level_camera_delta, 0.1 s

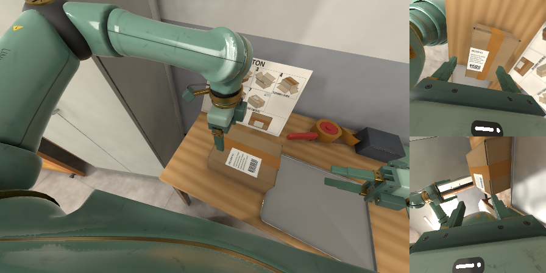R 352 383 124, -84 37 40, 34 93 -16, 60. L 63 333 234, 14 99 -5, 43 -1 90, 90. Base. Camera 583, 0 83 56, 100 0 0

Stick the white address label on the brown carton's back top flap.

R500500500500500500500 L484486505499500501500 B500500500
